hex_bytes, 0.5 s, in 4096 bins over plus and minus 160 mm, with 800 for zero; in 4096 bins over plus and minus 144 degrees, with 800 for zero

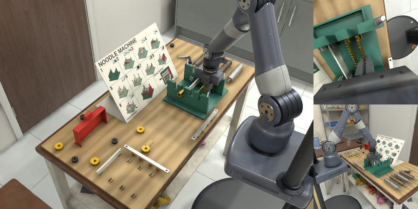R 242 955 1101, 0 100 1, 81 1 -58, 4. Base. Camera 1791, 1 69 73, 100 -1 0

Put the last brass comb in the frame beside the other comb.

80381E803800800800FFF800800800
